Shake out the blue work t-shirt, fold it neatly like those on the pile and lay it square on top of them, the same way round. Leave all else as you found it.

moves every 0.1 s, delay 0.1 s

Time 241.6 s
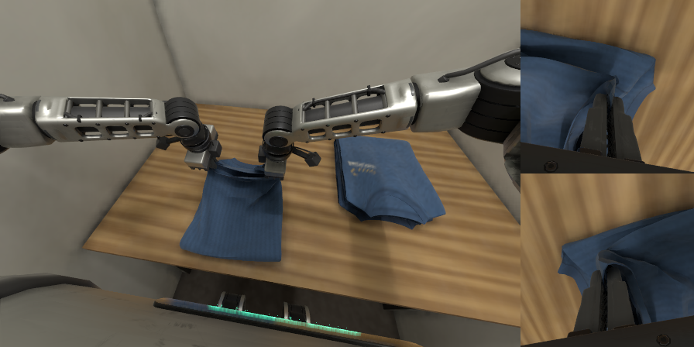C552 R512601333504596527486527405003e574523298 L464601340504596528514472595004e397533296 E508552

Re502506499 Le499509500
Re503508499 Le499511500
Re503508498 Le499511499
Re502509498 Le499512500
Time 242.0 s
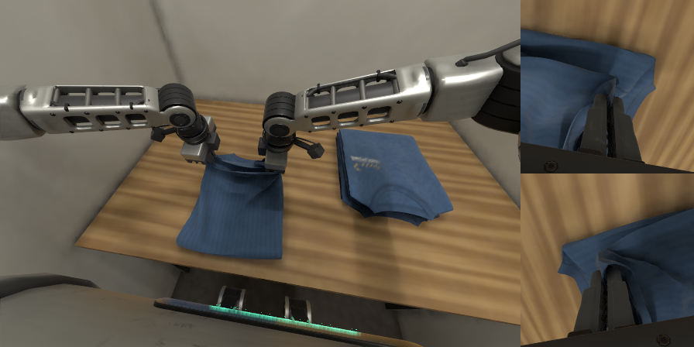C552 R512596333504596527486527405003e575520297 L464595340504596528514472595004e397531296 E508552

Re502510498 Le499514499
Re502510498 Le499513500
Re502509498 Le500512500
Re502509498 Le500511500
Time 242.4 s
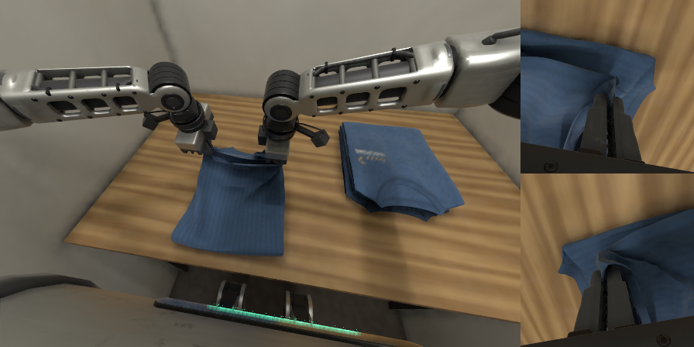C552 R511586333504596527486527405003e576515296 L464585340504596528514472595004e396528296 E508552

R500500500e501507498 Le500509500
R500501500e501506498 L500501500e500508500
Re500505499 Le500506500
hold
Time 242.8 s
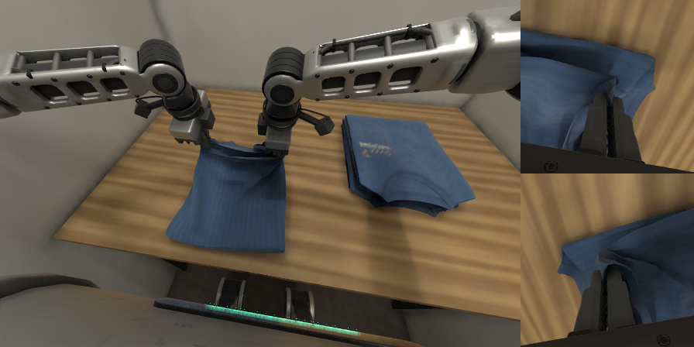C552 R512579333504596527486527405003e576511296 L464579339504596528514472595004e396525296 E508552

hold
hold
hold
R500505502499500500500 L500505503499500500500
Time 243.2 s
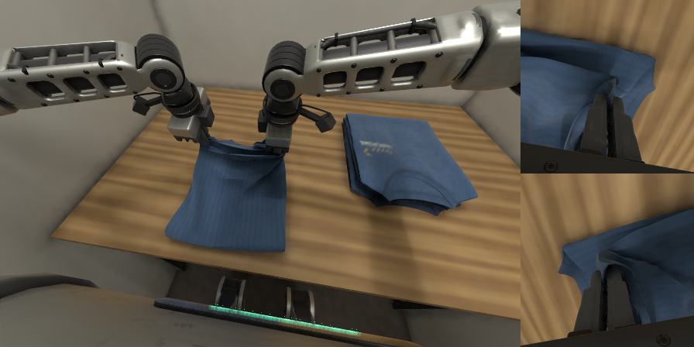C552 R512579333504596527486527405003e576511296 L464578340504596528514472595004e396524296 E508552

R500509505497500500500 L500509507497500501500
R500514509496500501500 L500514511495500501500
R501516512495500501500 L501517513495500501500
R501518513494500501500 L502520514494500501500
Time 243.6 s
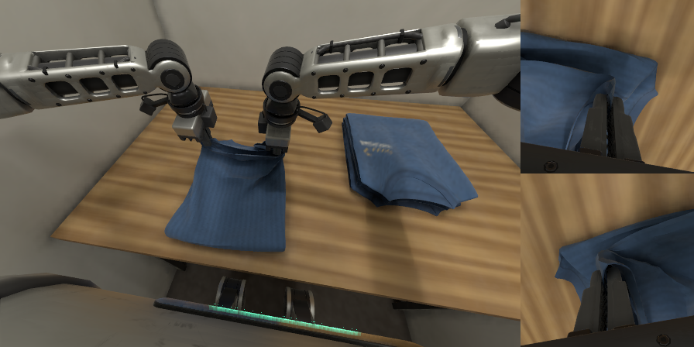C552 R512584336503598521486521403003e575515297 L464584344503598521515478597004e399526298 E508552

R501519514494500501500 L501520514494500501500
R502519513493500501500 L501519513493500501500
R503519512491500501500 L501519512491500501500
R502519512490500501500 L501519513490500502500
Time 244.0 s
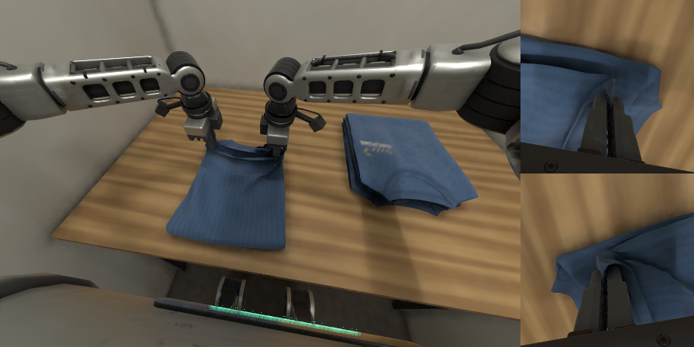C552 R512592342502600510485510402003e571522299 L465592349502599510515490598004e405530303 E508552

R502519511490500502500 L501518513489500502500
R501514508492500502500 L501514510492500501500
R500509505495500501500 L501509505495500501500
L500504502
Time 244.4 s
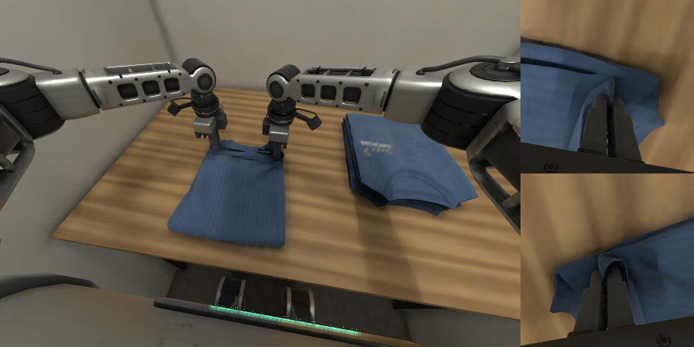C552 R513598345499600498485498401003e566529299 L465598353500600497515503599004e412533307 E508552

R500502500499500500500
L500500500500500500500
hold
hold
hold
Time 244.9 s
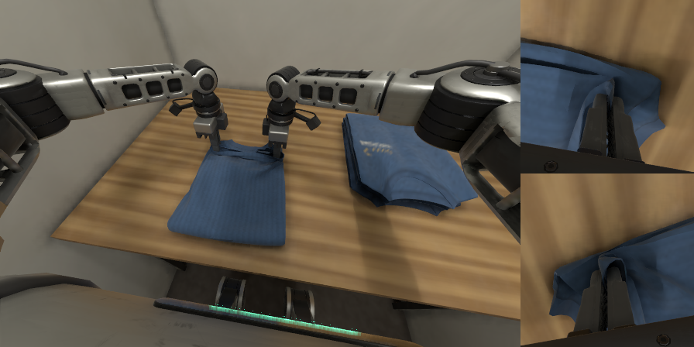C552 R513599345499600497485497401003e565529299 L465598353499600497515503599004e413533307 E508552

R500500501
hold
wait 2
R501500506499500500514 L500500505498500500514
R501500511498500500523 L500499510497500500523
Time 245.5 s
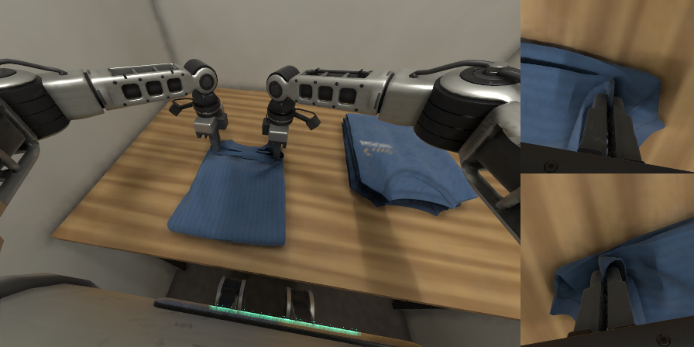C552 R513599346499600497486497401003e564529300 L465598354499600497515503599004e414533308 E508552

R501500513497500500500 L501499512497500501500
R501499512497500501517 L501499512497500501517
R502498511497500501500 L501499513497500501500
R503499511497500500515 L501500512498500500515
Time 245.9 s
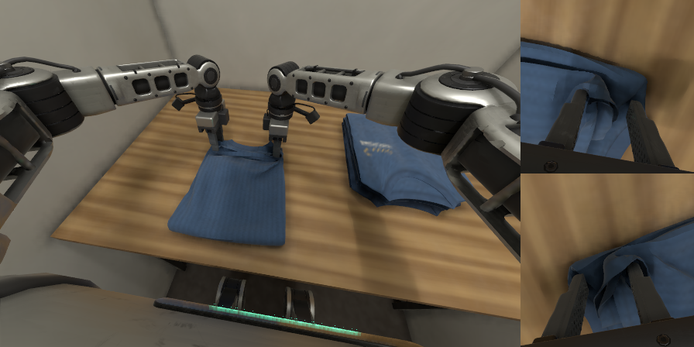C552 R513598351499600492485492401043e558531300 L466598359498600492515508599044e420533310 E508552

R502500510 L501501510499500500500
R502501508499500500508 L500501509499500500508
R502503505 L500503505
R501507502 L500506502
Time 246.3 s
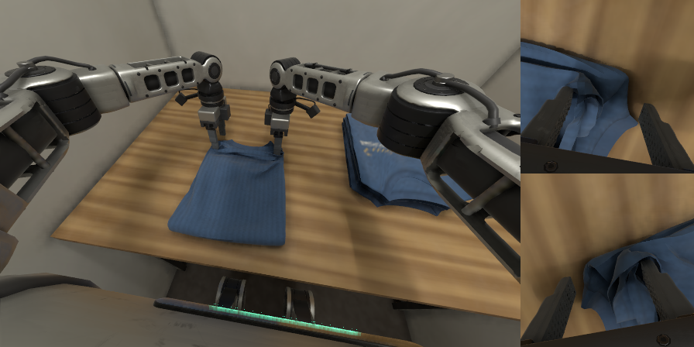C552 R514598354499599490486489402066e553532300 L466598363498599490515510598067e424534311 E508552

R500510500 L500510500
R500512500 L500512500
R500511501 L499511500
R500509500 L499508500
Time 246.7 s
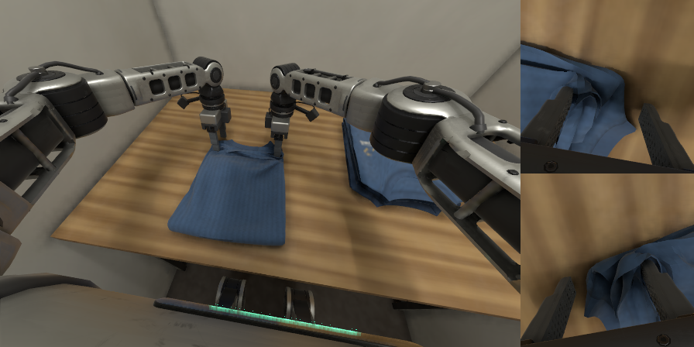C552 R515602355499599489486489402066e551535299 L466602363498599490515511598067e424535311 E508552

R500505500
R500503500
hold
hold
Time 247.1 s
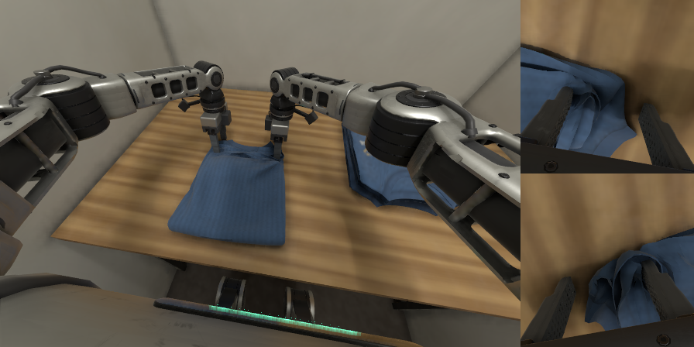C552 R515604355499599490485489402066e550536299 L466603363498599490515511598067e425536311 E508552

hold
R500504498499500500497 L499503499498500501503
R499504496498500501488 L499503497496500501489
R499505494497500501500 L499503495495500501500
R499505494497500500491 L499503495496500501490
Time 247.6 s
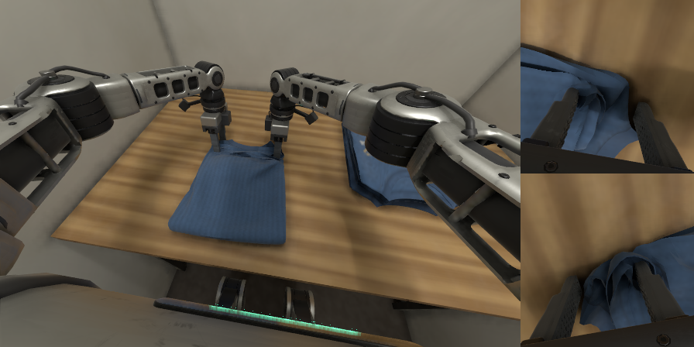C552 R514604354498599488485488402055e550536299 L465604362498599486514514598056e426537312 E508552

R498505493496500500500 L499503493496500501500
R498504493496500501490 L499503493496500500490
R498504491496500501500 L499503492495501500500
R498504493497500500490 L499502493496501501490
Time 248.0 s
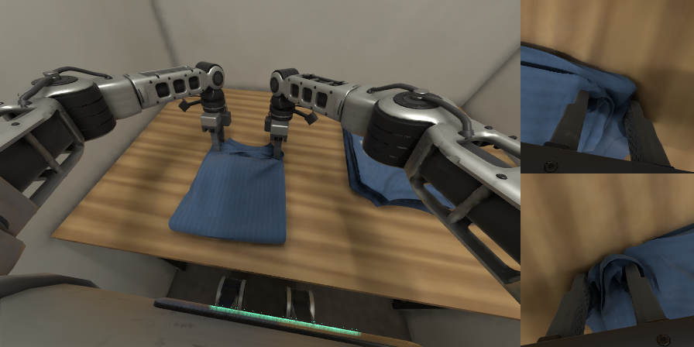C552 R514604352497599484485483402036e550536299 L465604360497598481514519597037e427537312 E508552

R498503492 L499502493497500501500e499497500
R499503493499500500490 L498501494499500500490
R499502494e510496500 L498501494
R499503495499500500491 L499502495500500500491
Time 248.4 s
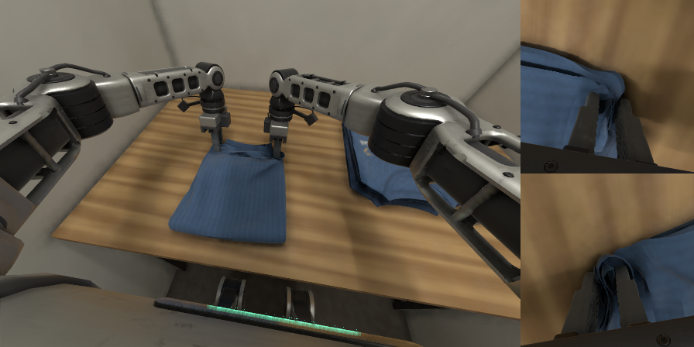C552 R513603350497598481485481403018e552536300 L465603358497598478515522596017e426536312 E508552

R499504495 L499501496
R500505496500500500495 L499502497500500501495
R500504497500500500495 L499503498499500500495
hold
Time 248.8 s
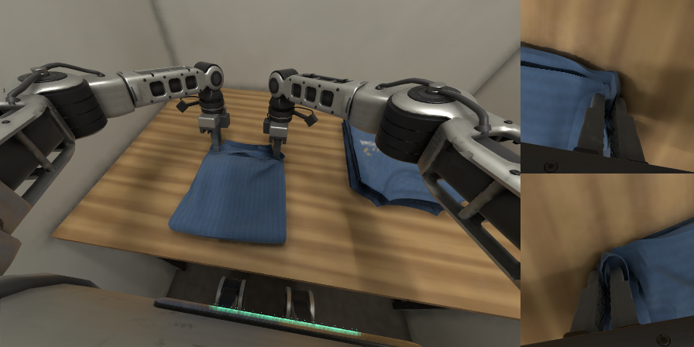C552 R513603348497598482485481403008e554535300 L465602356496598478515522596008e424535312 E508552

hold
hold
L500504500500500501500
hold
hold
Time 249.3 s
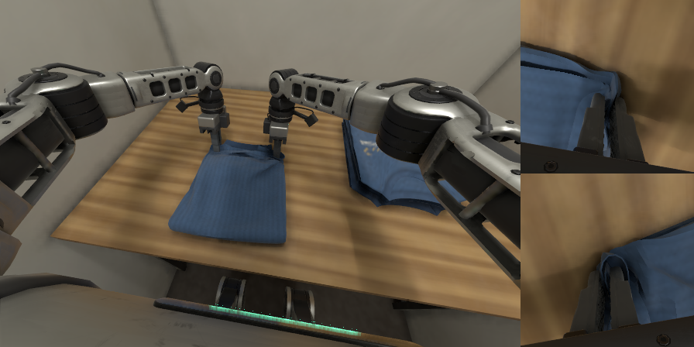C552 R513603348497598481485481403008e554534300 L465602356496597478514523596008e425535312 E508552

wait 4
R501503499 L499502500
R501497499e500494500 L499496500e499493499
R501489499e500486500 L500488499e499485499
R500481499e501479500 L500479499e499478499
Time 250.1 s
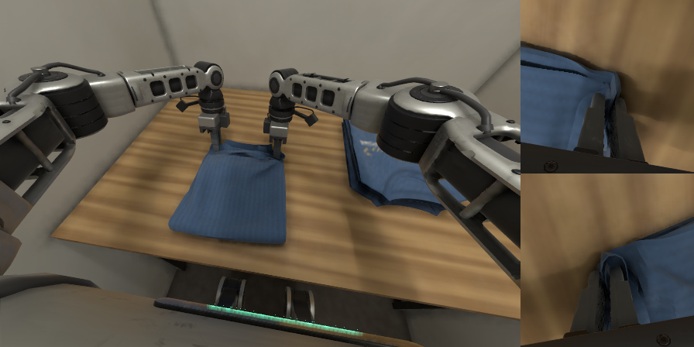C552 R513603348497598481485481403007e554534299 L464603356496597478514523596007e424534311 E508552

R500476500e502477500 L500475500e499477499
R500474501e502477500 L500474501e499477499
R500479500e501480500 L500479500e500481499
R500481500e500480500 L500481500e500480499
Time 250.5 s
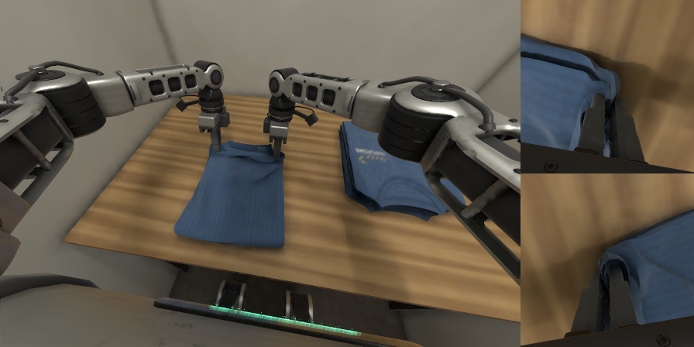C552 R513601348497598481486481403007e555533300 L465601356496597478514522596007e424534311 E508552

R500483500e500482500 L500483500e501481499
R500481500e500481500 L500481500e500481500
R500482500e500482500 L500482500e500482499
R500482500e500482500 L500483500e500483500
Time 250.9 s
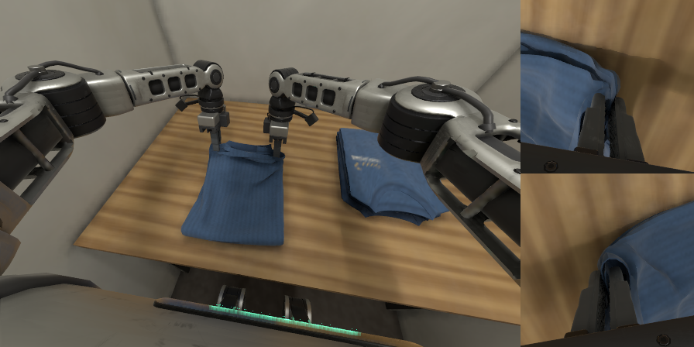C552 R513602348498598481486481403007e555533300 L464601356496597478514523596007e424534311 E508552

R500487500e499485500 L500487500e501484499
Re499490499 Le501489499
R500499500 L500499500
hold
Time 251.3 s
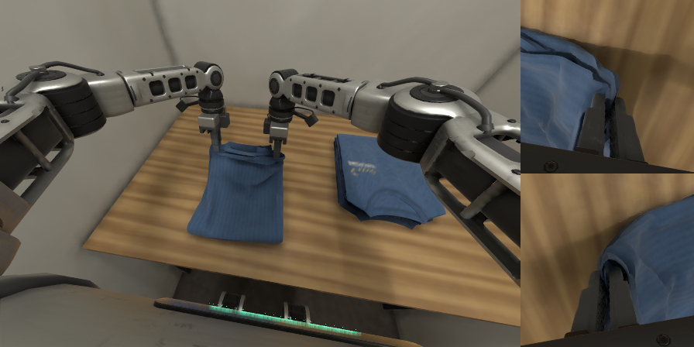C552 R513603348497598481485481403007e554534300 L464603356496597478514522596007e424535311 E508552

hold
hold
hold
hold
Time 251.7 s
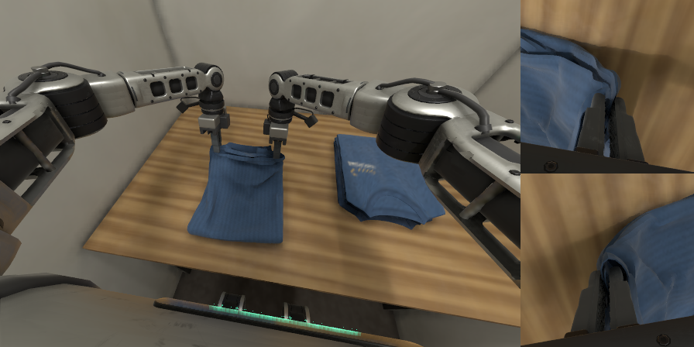C552 R513603348498598481485481403007e554534300 L465603356496597478514523596007e424535311 E508552

hold
R501499500 L500498500
R501493499502500500500 L500493499503500499500
R500486499505500500500 L500486499506500499500
R501476499509500499500 L499477498509500498500
R501469499511500498500 L500471498512500498500
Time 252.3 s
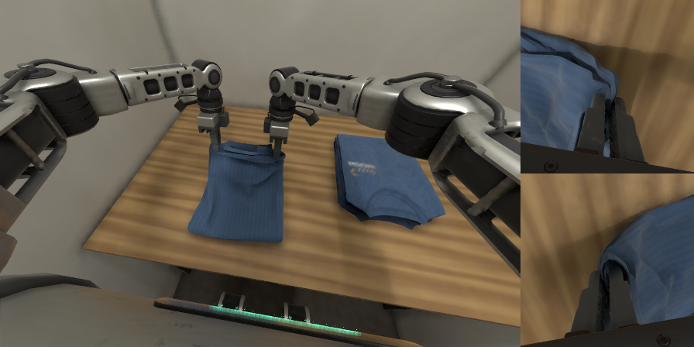C552 R513599347498599486486486402007e560530300 L464599356497599484515517598007e419532310 E508552

R501466500512501498500 L500468498514500497500
R500467501513500499500 L500468499513500497500
R501469502513500499500 L499470501513500498500
R502470502512500498500e513474495 L500471503514500498500
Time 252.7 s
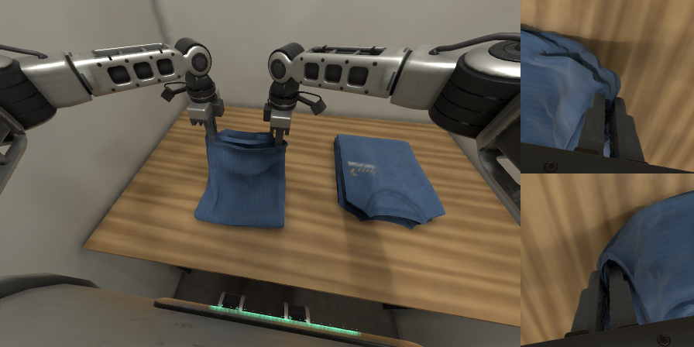C552 R514587348500600502485502401007e567522299 L464587355501600501515499599007e411527306 E508552

R503471503513500498500 L501472504514500498500
R503472504514500498500 L502472504514500497500
R504473504513500498500 L504473505514500498500
R505473505513500498500 L506473506514500498500
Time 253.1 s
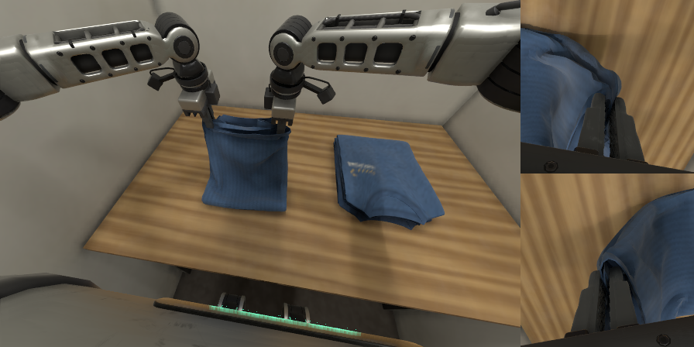C552 R515575349503598522485522404007e573512297 L465575356504598522514478596007e404523302 E508552

R507474507514500498500 L507474506514500498500
R508475507514500497500 L508475507514500498500e497491497
R509476508514500497500 L509475507514500498500e497491497
R510476508514500498500 L509476507514500497500e497492497
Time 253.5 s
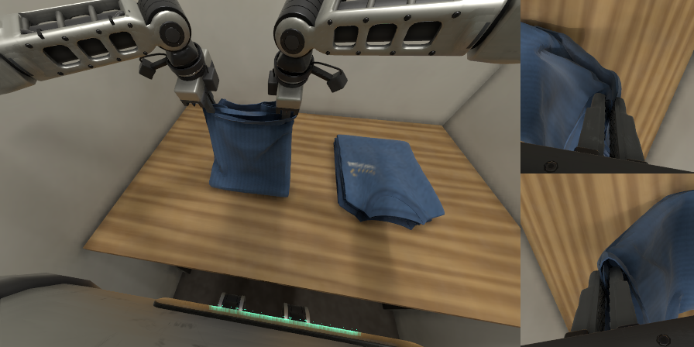C552 R518563352506590543487544411007e578504293 L468563359507590543513456589007e402519300 E508552

R511477508514500498500 L510476507515500497500
R512477508515500498500 L512477508515500498500
R514479508515500498500 L514478508514500498500
R516479508514500498500e512489490 L516478509514500498500
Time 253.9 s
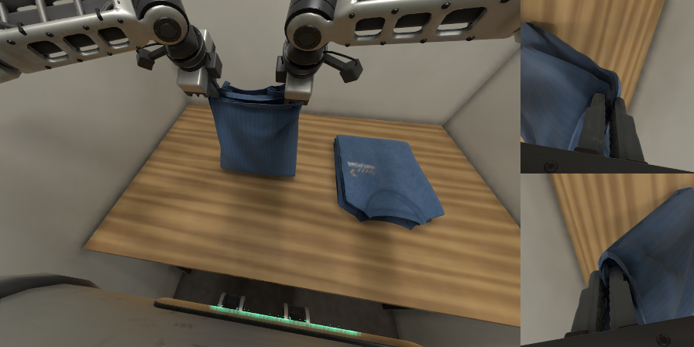C552 R523553355509579561488562422007e583499290 L473553363510579561511438578007e402517300 E508552

R519479509514501498500 L519478509515500498500
R521478510514501497500 L522479510515500498500
R524479510514500497500 L524480511514500498500
R526480511514500498500 L525481511514500498500
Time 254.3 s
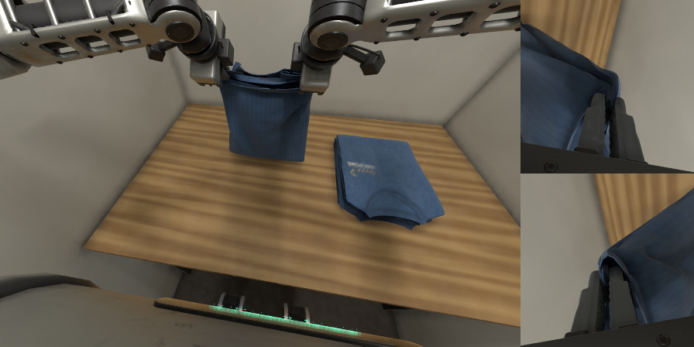C552 R531544359512564576490577437006e589496285 L481544367512564576509423563007e407516304 E508552

R528481511515500498500 L527481511515500497500
R529482511514500498500 L527483511514500497500
R523486509510500498500 L521486508511500498500
R515491506507500499500 L514490505507500499500
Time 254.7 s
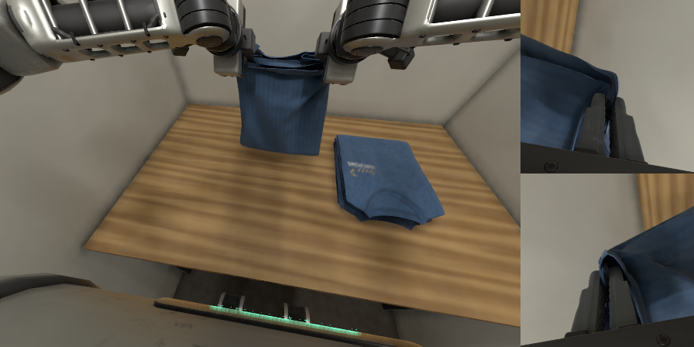C552 R543536364513548587492588453006e598497280 L492536371514548587506412547007e415516308 E508552

R506496503 L506495503
R502499501
hold
hold
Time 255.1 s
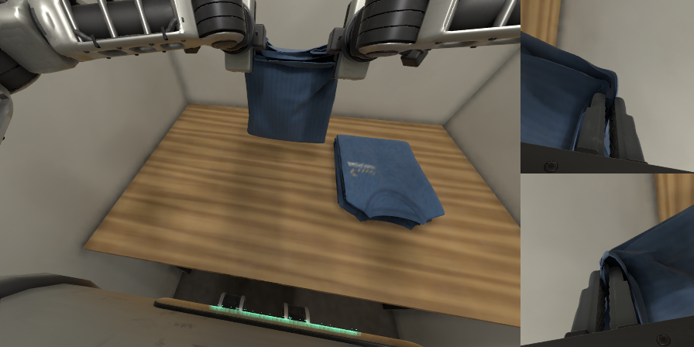C552 R545535365513544589493590457006e599498279 L495535372514544589506410544007e417515308 E508552

L500500500501500500500
hold
hold
hold
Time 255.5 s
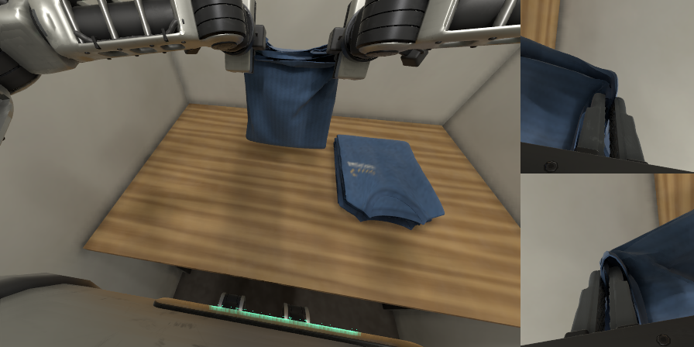C552 R545535365513544589493590457006e599498280 L495535372514544589506410543007e417516308 E508552

hold
hold
hold
hold
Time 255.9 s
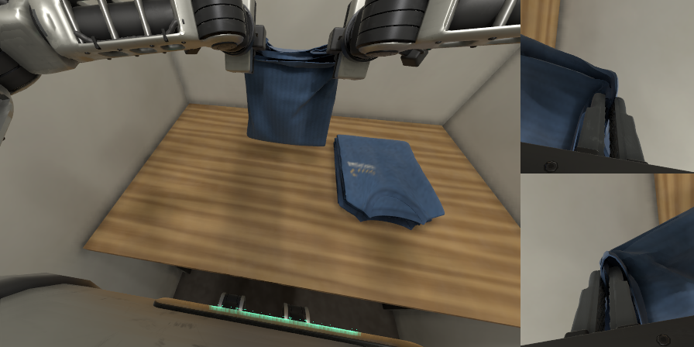C552 R545535365513544589493590457006e599498280 L495535372514544589506410543007e417516308 E508552

hold
hold
hold
hold
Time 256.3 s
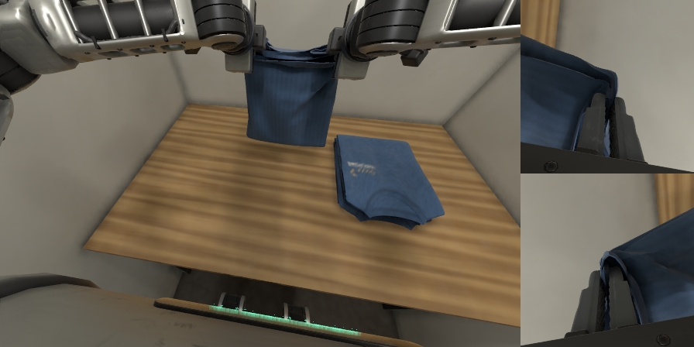C552 R545535365513544589493590457006e599498280 L495535372514544589506410543007e417516308 E508552

hold
hold
hold
hold
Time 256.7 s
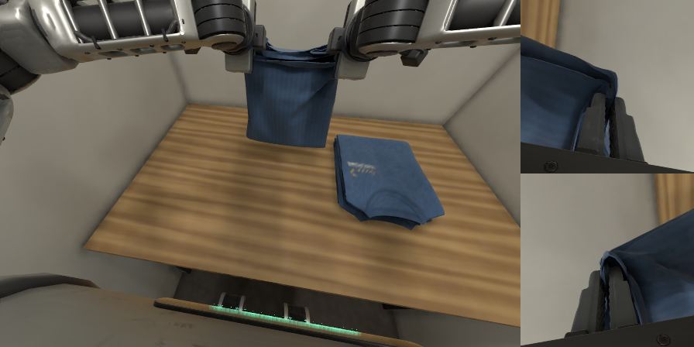C552 R545535365513544589493590457006e599498280 L495535372514544589506410543007e417516308 E508552

hold
hold
hold
Re502510503
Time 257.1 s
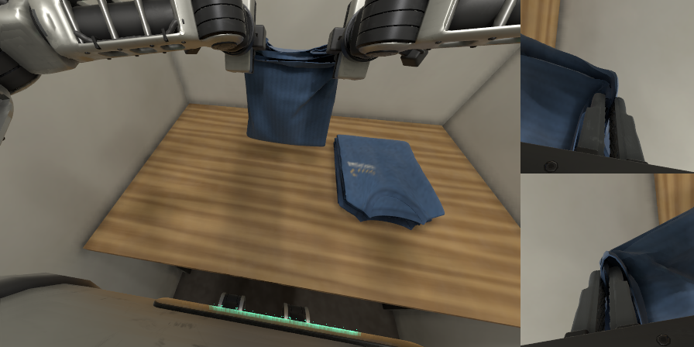C552 R545535365513544589493590457006e599498280 L495535372514544589506410543007e417516308 E508552

Re507527506
R500500500e507538509
Re506540508 L500499500
Re502540508
